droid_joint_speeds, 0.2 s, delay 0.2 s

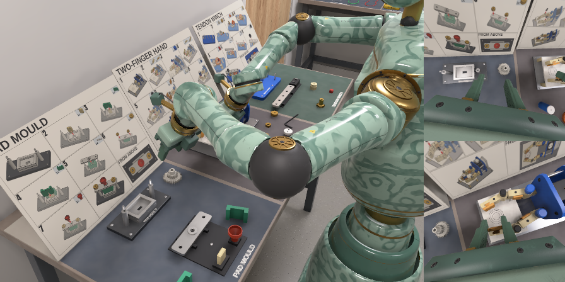R joints 100 -11 -105 76 -146 95 72, 533 107 890, 49 -7 -87, -13 -99 0, 29. L joints 116 75 -110 114 -119 68 8, 529 357 960, 46 -13 -88, -27 -96 0, 44. Torso joints 274. Base. Camera 65 969 1539, 40 -71 -58, -87 -49 0

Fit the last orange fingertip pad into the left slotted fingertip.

[-0.04, -0.02, -0.02, -0.05, -0.02, -0.03, 0.01, 1.00, 0.00, 0.00, 0.00, 0.00, 0.00, 0.00, 0.00, 0.60, 0.000, 0.000, 0.000, 0.00]
